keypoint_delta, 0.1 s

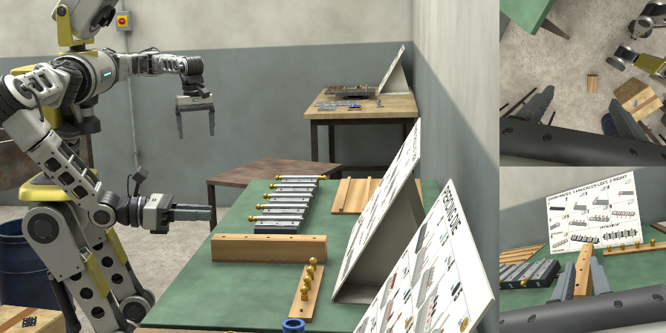R -111 400 1372, 100 8 -2, -2 0 -100, 24. L -185 360 2128, 0 100 0, -96 0 -26, 88. Base. Camera 511, -1 22 98, 100 5 0

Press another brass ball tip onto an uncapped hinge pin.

R491503473499491508502491508 L500500500490500498510500503 B500500500
